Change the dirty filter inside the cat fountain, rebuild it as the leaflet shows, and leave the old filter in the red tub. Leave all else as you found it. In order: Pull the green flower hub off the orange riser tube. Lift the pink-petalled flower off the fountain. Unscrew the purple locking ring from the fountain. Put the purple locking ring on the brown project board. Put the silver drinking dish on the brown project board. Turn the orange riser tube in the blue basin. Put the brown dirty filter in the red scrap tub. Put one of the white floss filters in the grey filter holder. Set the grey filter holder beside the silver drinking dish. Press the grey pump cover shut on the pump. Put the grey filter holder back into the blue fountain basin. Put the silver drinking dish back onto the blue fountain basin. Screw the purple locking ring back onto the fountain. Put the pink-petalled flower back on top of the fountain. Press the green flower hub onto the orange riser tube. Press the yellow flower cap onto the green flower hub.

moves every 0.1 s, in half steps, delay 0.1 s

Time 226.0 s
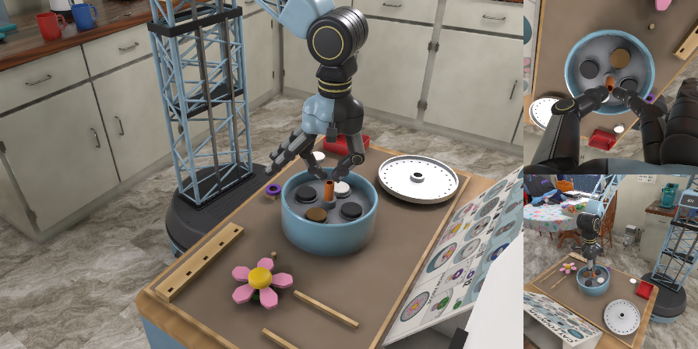C535 R529627431500600500402500521003t500486676i530620661m500512678r470619662e450499491

Rt500505500m500496500
Rt500502500m500499500
Rt500505498i500503497m500492497r500504496
Rt500510495i500499500m500485493r500501500
Rt500514494i500496503m500479490r500496503
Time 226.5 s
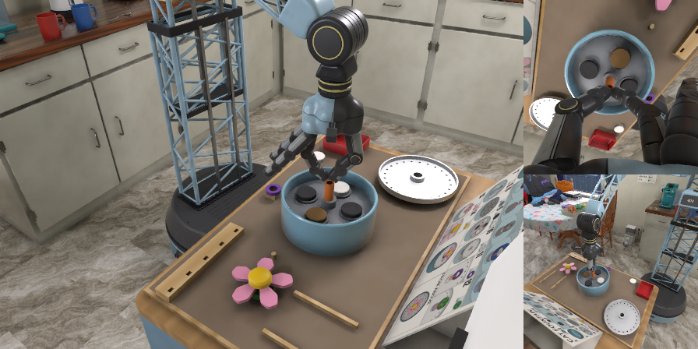C535 R529627431500600500402500521000t500489676i530618663m500508677r470619662e450499491

Rt500513494i500494504r500494505
Ri500495503m500481491r500492506
Ri500497502r500492506
Rr500493505
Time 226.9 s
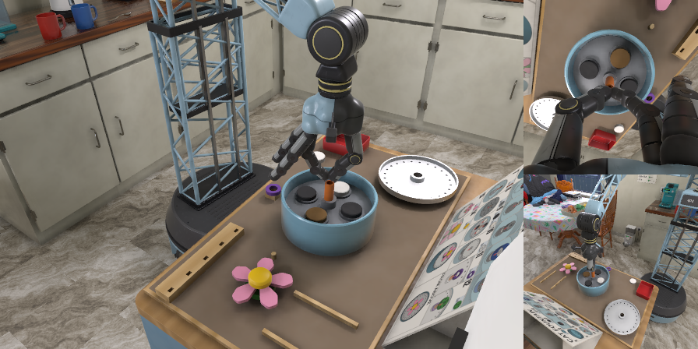C535 R529627431500600500402500521000t500490675i530606672m500508677r470611668e450499491

Ri500502498r500495503
R500504500r500498501
R500506502i500503498r500499500
R500508502r500497502
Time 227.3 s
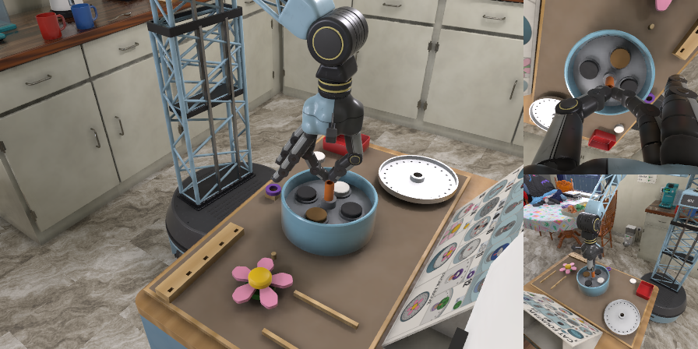C535 R529628431500600500402500521000t500490675i530603673m500508677r470607671e450499491

R500506502r500495503
Rr500495503
Rr500498501
Rr500499500
Rr500499500
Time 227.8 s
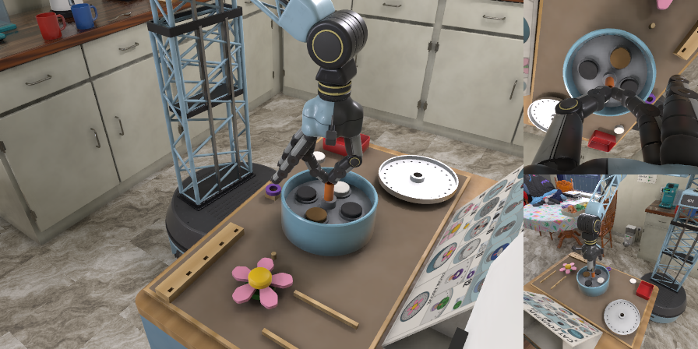C535 R529629431500600500402500521000t500490675i530605672m500508677r470601674e450500491

R500502500r500498501
R500508500r500496502
R500514500
R500516500t500509496m500485493r500498501
R500522502t500506497i500506496m500491496r500501499
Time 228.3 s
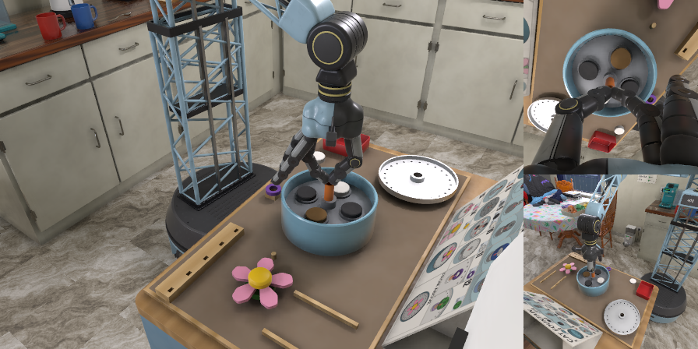C535 R529629431500600500402500521000t500490675i530605672m500508677r470598675e450501491

R500524502t500504499i500508494m500494498r500506496
R498528502i500510493r500510494
Rt500505498i500509493m500493498r500510494
R500528502t500506498m500492498
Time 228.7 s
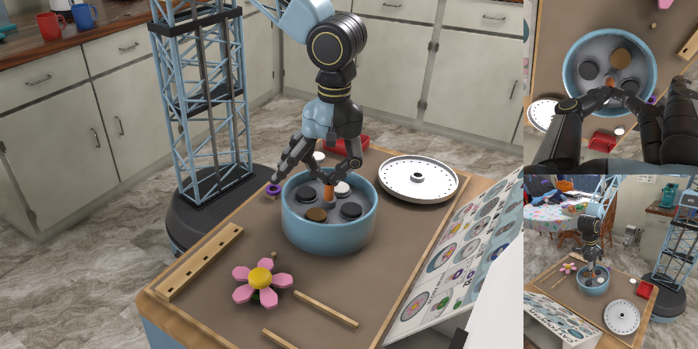C535 R529630431500600499402500521000t500489675i530610669m500508676r470606670e450501491

R500530500t500507497i500505496m500491497r500502499
Ri500504497m500490497r500499501
Rt500508497i500504497m500488497r500497502
Rt500509497i500503498m500487496r500496502
Ri500502498m500486496r500496502
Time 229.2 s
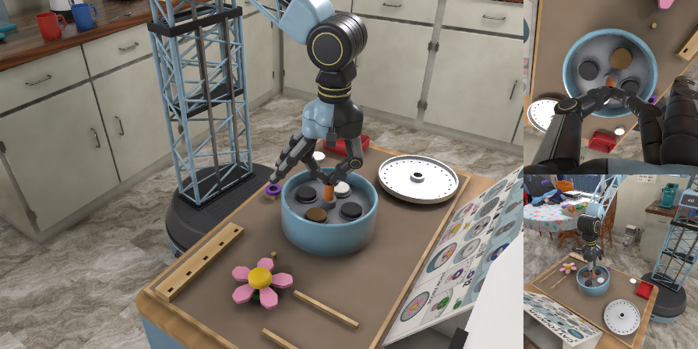C535 R529630431500600500402500521000t500490675i530611668m500508675r470606670e450501491

R500530502t500510496i500501499m500485495r500496502
Rt500511495i500499500m500484494r500496502
Rt500512495i500495503m500483494r500495503
R500506498i500493504m500482493r500495503
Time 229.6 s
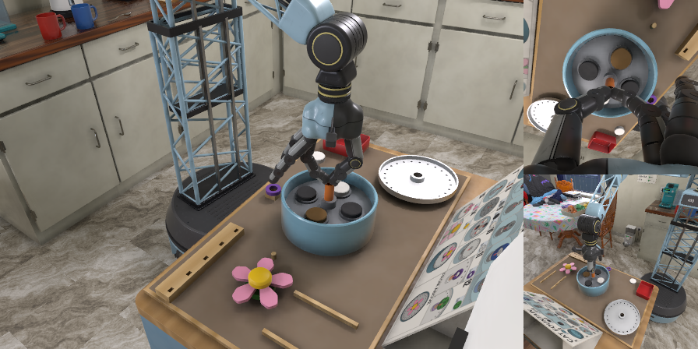C535 R529630431500600499402500521000t500490675i530610668m500508675r470601673e450501491

R500510500t500513495i500492505r500495503
R500506500i500492504r500496502
R497496504i500493504r500497501
R496490497t500510495i500498501m500484493r500501499
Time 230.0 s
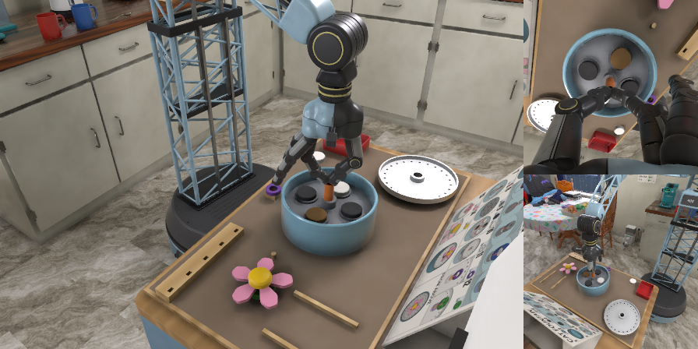C535 R529629431500600500402500521000t500490675i530601674m500508677r470596676e450500491

R493492493t500502498i500510494m500494497r500513493
R492496488t500497500i500516490m500502500r500517490
R491500484t500491501i500516489m500509501r500521486
R489502480t500495501i500515488m500505502r500518487
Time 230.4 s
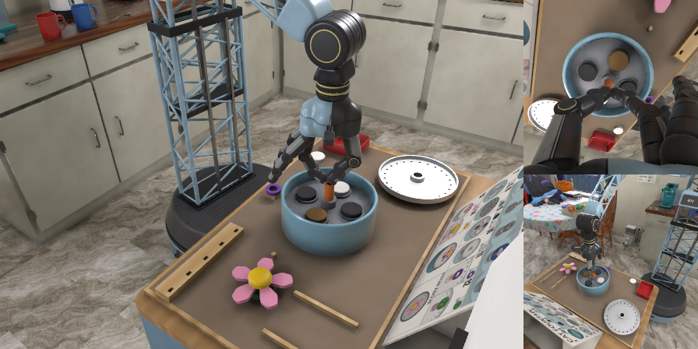C535 R527628429500600500402500521000t500487675i530613666m500511677r470611667e449500491

R486502477t500493500i500511491m500507501r500513490
R484506477t500497500m500502500r500506495
R484510475500500500500t500495500m500505500r500503498
R486516477t500498500m500502500
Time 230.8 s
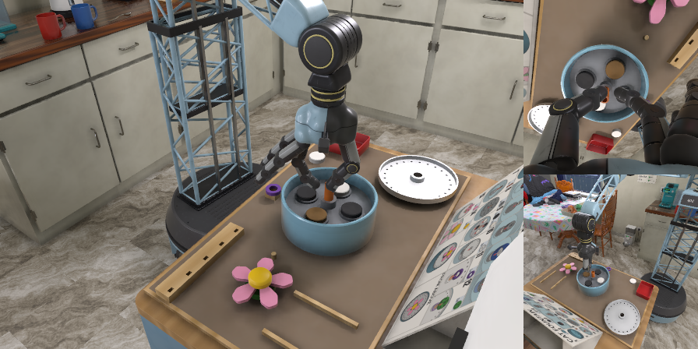C535 R524629424500600500402500521012t500481676i530624657m500516678r470624657e449503491

R487518479t500495500m500505500
R490518486t500497500m500503500
R494518491t500494500m500506500
R497520493t500498500m500502500
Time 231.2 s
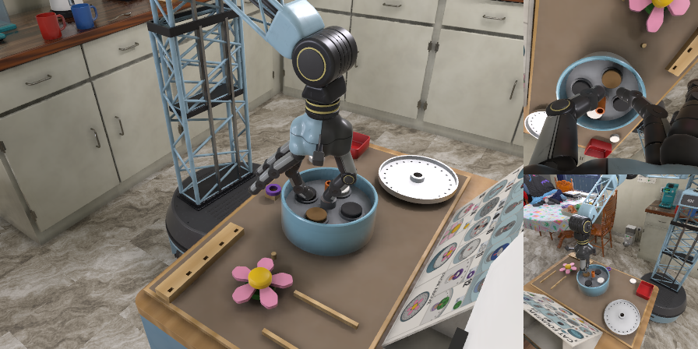C535 R522633421500600500402500521021t500477676i530624657m500521678r470625657e450507491

R497522495500500500500t500495500m500505500
R498522498t500497500m500502500
R498520500t500494500m500505500
R500514498t500492500m500507500
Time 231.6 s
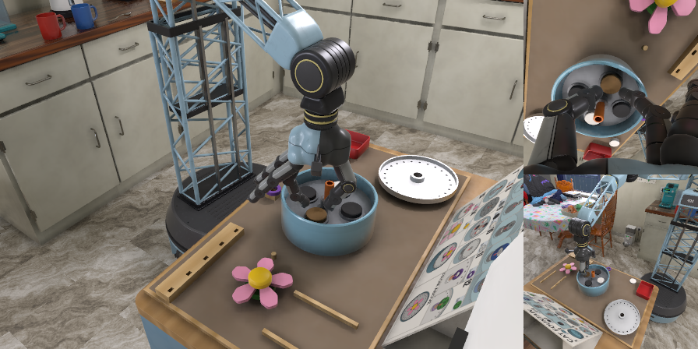C535 R522637420500600501402500521029t500473676i530624657m500525678r470625657e451510491

Rt500490500m500510500
R500502500t500489500m500511500
hold
hold
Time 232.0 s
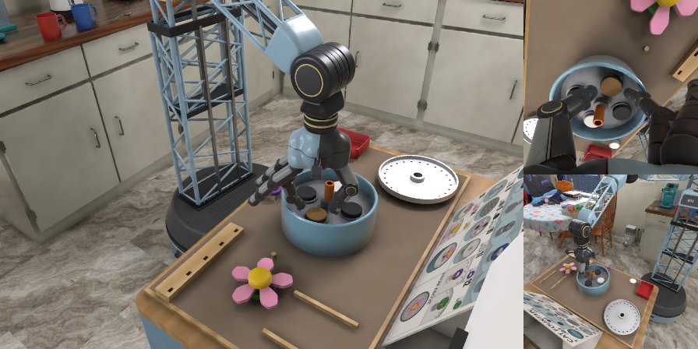C535 R521638420500600500402500521051t500462676i530624657m500536678r470625657e451511491

hold
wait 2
R500504502500502500500
R500506502t500501500m500499500
R499508504500504500500
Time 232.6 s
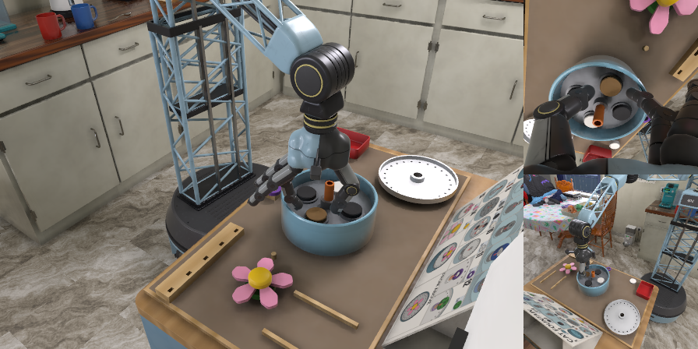C535 R521639420500600501402500522055t500460676i530624657m500538678r470625657e451511491

R500508502498506500500m500498500
R500510502498506500500t500505499i500498502m500492498r500498502
R500510500t500502500i500501500m500498500r500499500
R500510502500502500500t500501500m500501500
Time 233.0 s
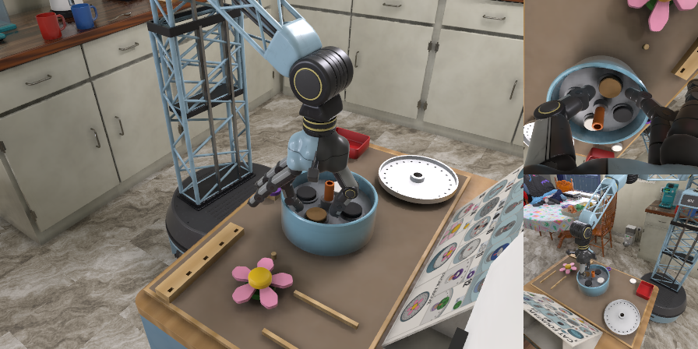C535 R521641420500600500403500525047t500463676i530624658m500533677r470624658e451512491

R500508500r500501499
R500506500t500499500r500505496
R500500500r500505496
hold
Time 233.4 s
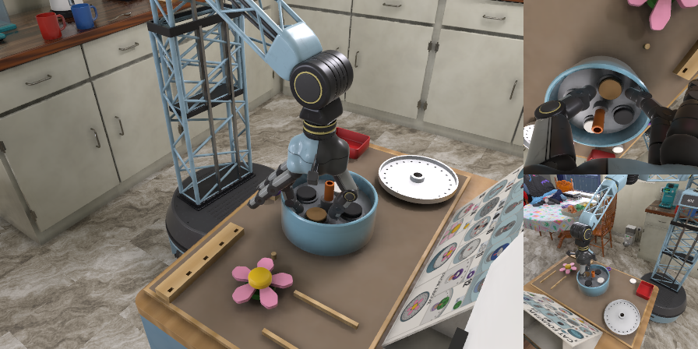C535 R521642421500600500403500526050t500462676i530625657m500536678r470624657e451513491

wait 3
Rm500501501
hold
R500500500500502500500t500501500m500500501
R500500500500506498500t500500501
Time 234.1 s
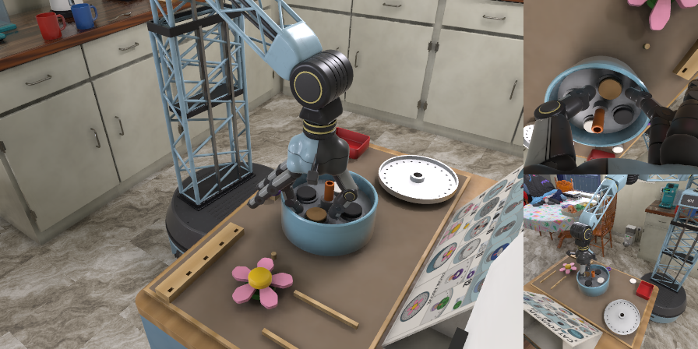C535 R521642421500600500404500527051t500462676i530625657m500536679r470623658e451513491

R500500500500510498500t500501500m500497499
R500498500500512500500t500501500m500499499
R500498500500512500500
R502500500500512500500
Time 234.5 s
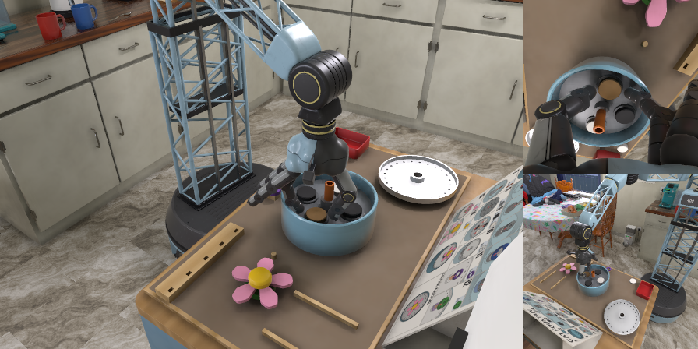C535 R521642420500600500406500534049t500462676i530625657m500534678r470623658e451512491

R500504500500512500500
R500504500500510500500
R500504502500508500500
hold
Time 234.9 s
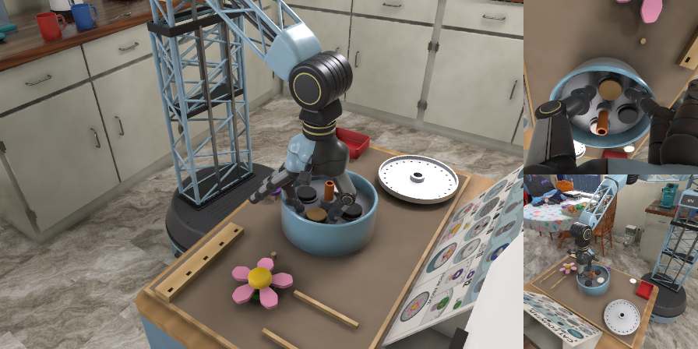C535 R521642421500600500409500541049t500463676i530625657m500535678r470623658e452513491

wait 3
R500500500
R500502500
hold
R500502500
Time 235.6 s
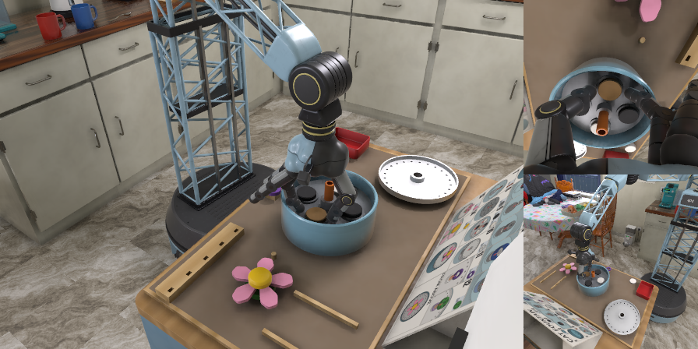C535 R521643421500600500409500541049t500463676i530625657m500535678r470623658e452513491

R500502500
hold
R500502500
R500502500
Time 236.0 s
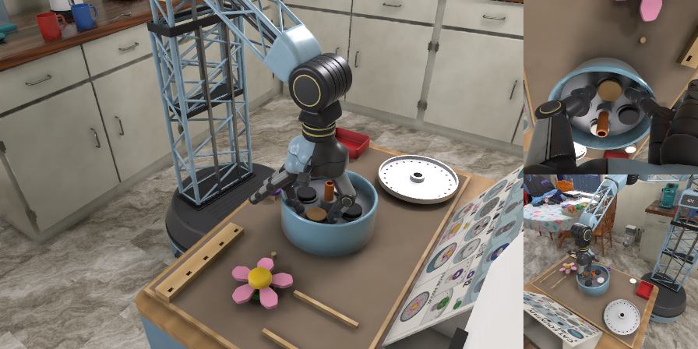C535 R521643421500600500409500541049t500463676i530625657m500535678r470623658e452513491

R500502500
R500502500
R500502500t500501500
R500500500
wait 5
Rt500501500
Rt500504500m500497500
Rt500505500m500496500
Rt500505500
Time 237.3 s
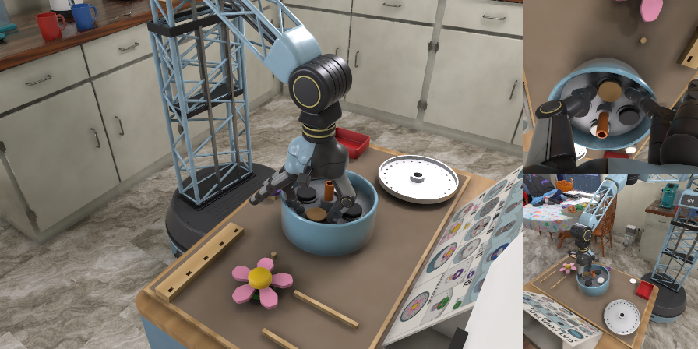C535 R521643420500600500409500541046t500465676i530625657m500534678r470623658e452513491

Rt500501500m500496500
Rt500501500m500500501
Rt500502499i500497503m500497499r500499500
Rt500503499i500495504r500497502
Ri500495505m500497499r500497503
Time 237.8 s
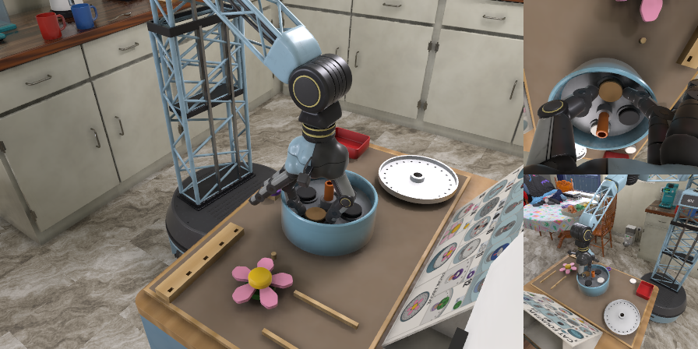C535 R521643420500600500409500541041t500467676i530623659m500531678r470619662e452513491

Ri500496503
Ri500495504r500502499
hold
Ri500495504
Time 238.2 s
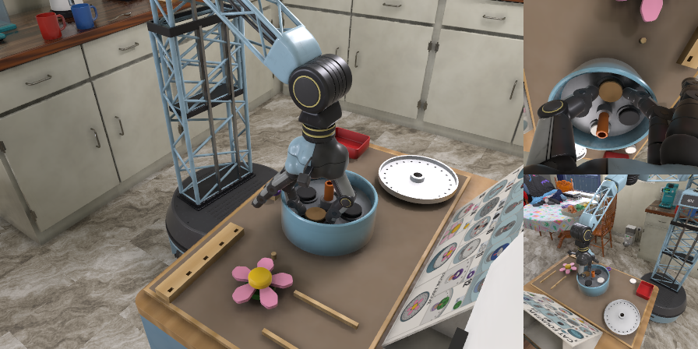C535 R521644420500600500409500541041t500467676i530617664m500531678r470618663e452513491

Rr500499500
Rt500503500r500498502
R500498500i500499500r500496503
hold
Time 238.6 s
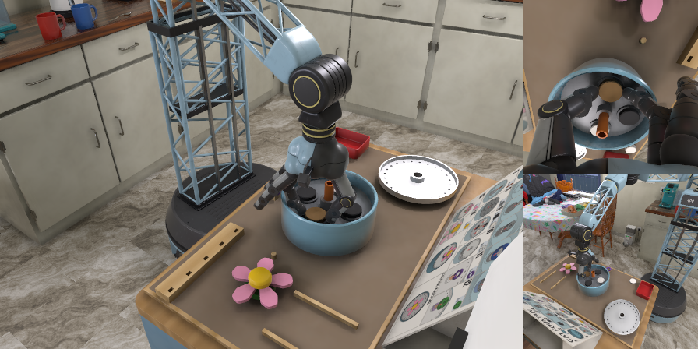C535 R521643420500600500409500541041t500467676i530613666m500531678r470617663e452513491

R500496500r500500499
R500494502
R500492502
R500492502
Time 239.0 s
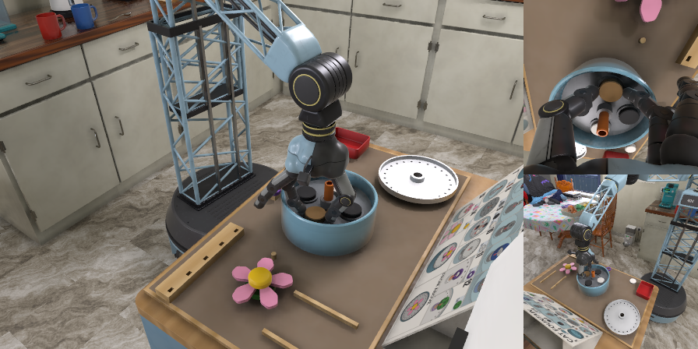C535 R521642421500600500409500541040t500467676i530613666m500531678r470611668e452512491

R500492500
R500490500
R500488500
R500486500
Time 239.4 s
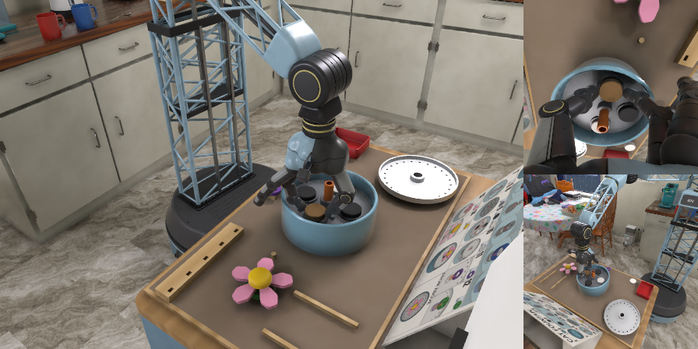C535 R521640421500600500409500541040t500468676i530613666m500531678r470612668e451511491

R500488500
R502490500
R502494502
hold
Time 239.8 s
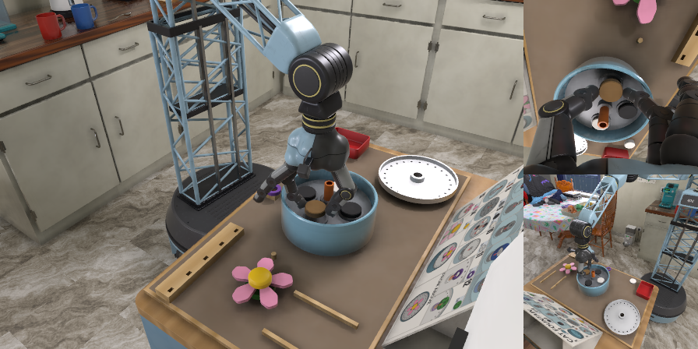C535 R521639421500600500409500541040t500468676i530613666m500531678r470612668e451510491

hold
hold
R498486500
R498472502
R497462504502502500500
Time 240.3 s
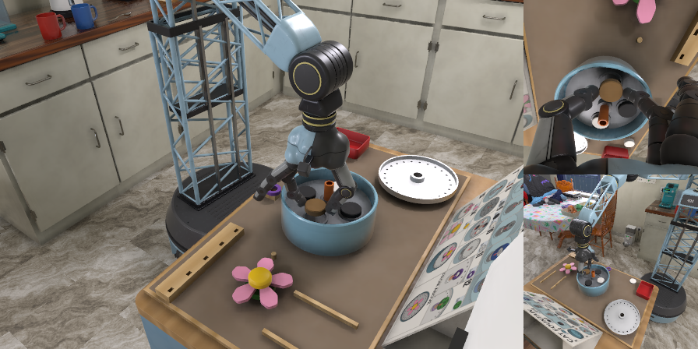C535 R521636421500600500409500541040t500468676i530613666m500531678r470612668e450508491

R497464508
R497468508500502500500
R496470513500502500500
R499474526
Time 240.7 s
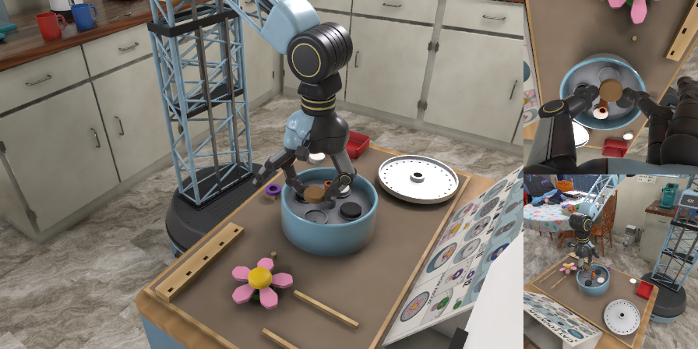C535 R520629423500600500410500543040t500468676i530613666m500531678r470612668e447502491

R505476540500502500500
R509478550500504500500
R510482557
R510488557502504498500
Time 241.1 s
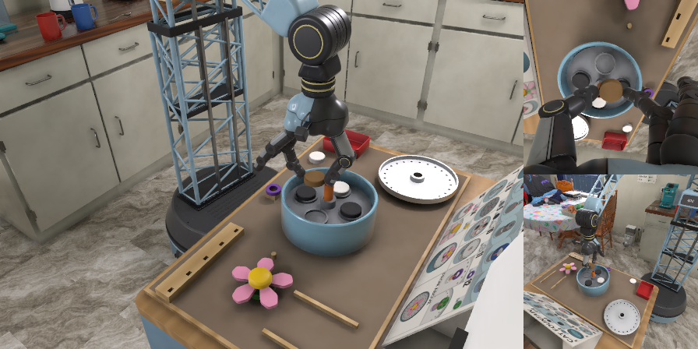C535 R522625432500600500410500545040t500468676i530613666m500531678r470612668e444494493

R513496555
R513500555502504500500
R517502556
R519502556500504500500
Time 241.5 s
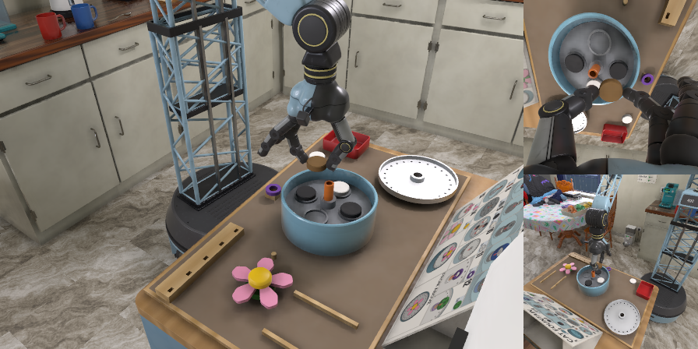C535 R524625443500600500412500547040t500468676i530613666m500531678r470612668e444489494

R520504558
R521504563502502500500
R523504563502502500500
R523504563502504500500
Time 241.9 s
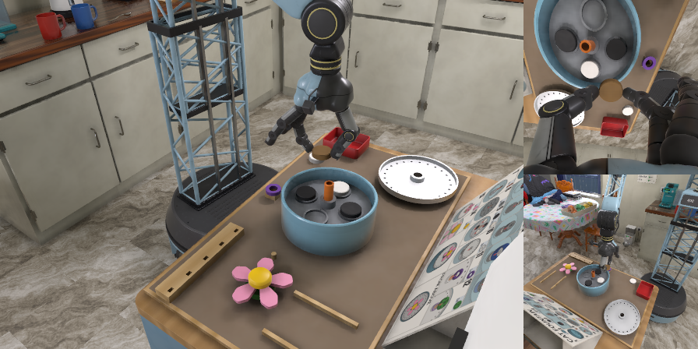C535 R529625456500600500413500548040t500468676i530613666m500531678r470612668e446485494

R523506563500504500500
R524506561500504500500
R528506562e518492499
R526506561502502500500
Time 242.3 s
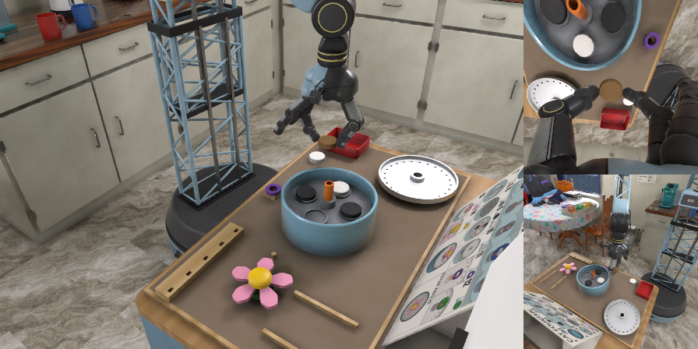C535 R534627468500600500414500551040t500468676i530613665m500531678r470612668e450482494

R525508563502504500500
R526508561
R528510560500502500500
R524510557500502500500
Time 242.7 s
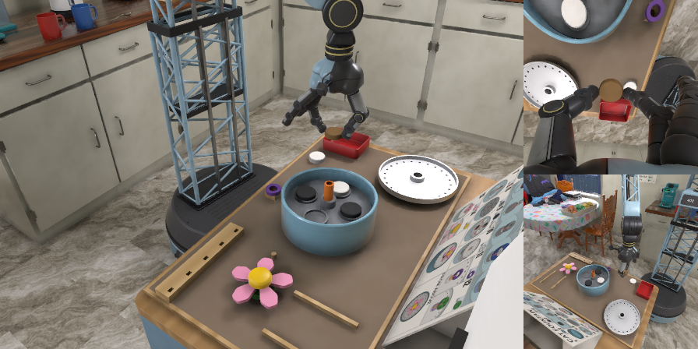C535 R539628481500600500415500553040t500468676i530613665m500531678r470612668e455480494

R522510557502504500500
R523510555
R525512555500502500500e527504499
R525514553500502500500
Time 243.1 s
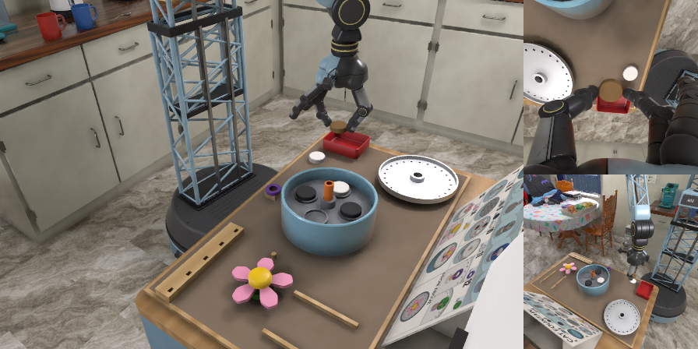C535 R544631492500600500416500554040t500468676i530613666m500531678r470612668e462480494

R525518553
R525522551500502500500
R522526551500504500500
R519528544
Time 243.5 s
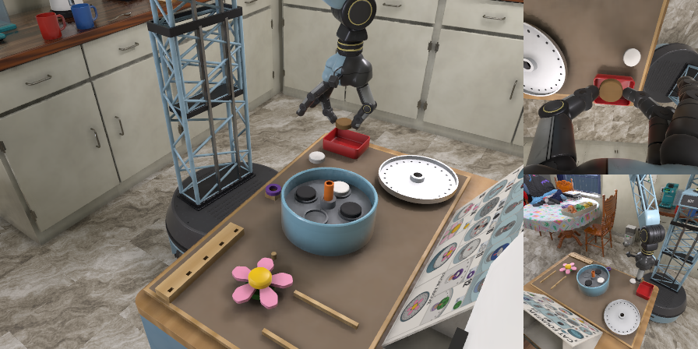C535 R549635503500600500417500556040t500468676i530613665m500531678r470612668e469482493

R516528535
R514528527
R509528520500502500500
R505530515e509530494
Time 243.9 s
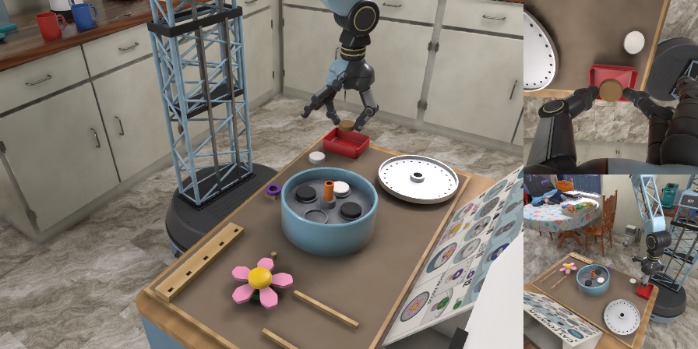C535 R551641509500600500418500557040t500468676i530613665m500531678r470612668e474486493

R502534511
R501534506
R501532504
R502518502
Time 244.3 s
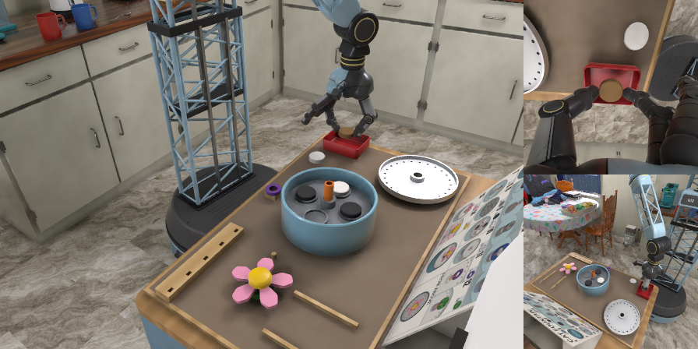C535 R552648510500600501418500557040t500468676i530613665m500531678r470612668e476493492

hold
hold
hold
R500502500
R500504500
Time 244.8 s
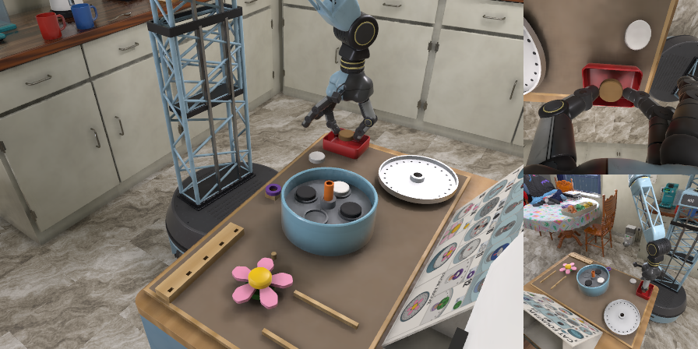C535 R552649510500600500418500557040t500468676i530613665m500531678r470612668e477493492

R500508500
R502510500
R502512500
R502512500498500500500
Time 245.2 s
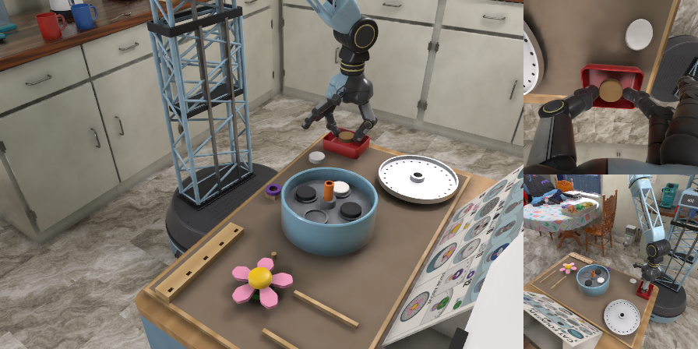C535 R552651510500600501418500557040t500468676i530613665m500531678r470612668e477495492

R500510500
R502508500
R502506500
R500504500
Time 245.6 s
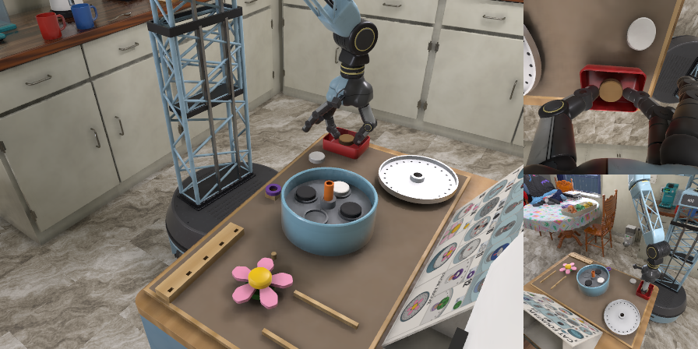C535 R552653510500600500418500557040t500468676i530613665m500531678r470612668e478496491

hold
hold
hold
Rt500501500m500498500r500503498
Rt500501500m500499500r500501500
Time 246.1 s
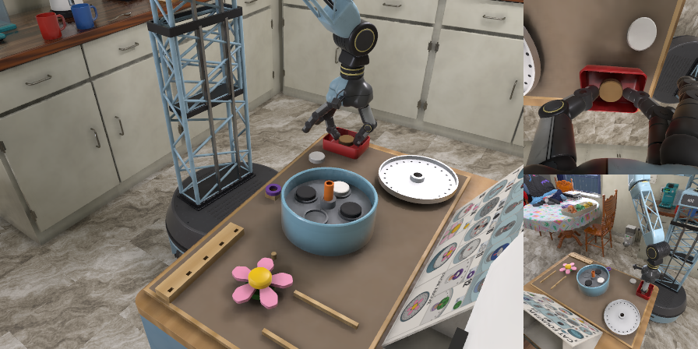C535 R552653510500600500418500557040t500468676i530613665m500531678r470612668e478496491

Rt500499500m500501500
Rt500499500
Rt500498500m500501500r500498501
Rt500498500m500502500r500497502
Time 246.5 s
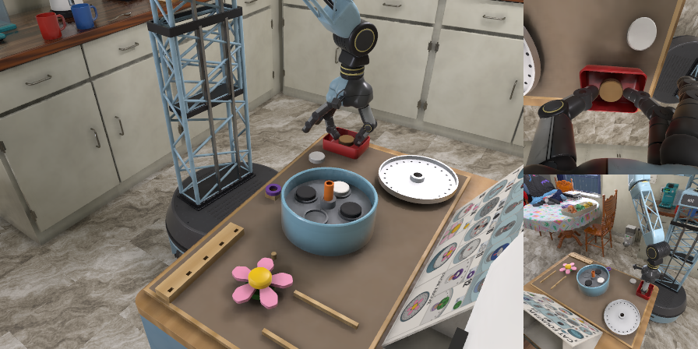C535 R552653510500600500418500557043t500466676i530613665m500532678r470612668e478496491

Rt500498500r500497502
Rt500497500i500504497r500504497
Rt500498500i500508495r500511492
Ri500509494r500513490
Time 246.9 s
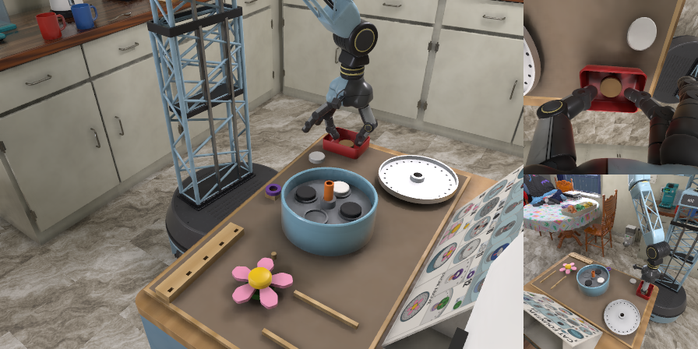C535 R552653510500600500418500557047t500464676i530617663m500534678r470614666e478496491

Ri500507495r500510492
hold
hold
hold
R500488500
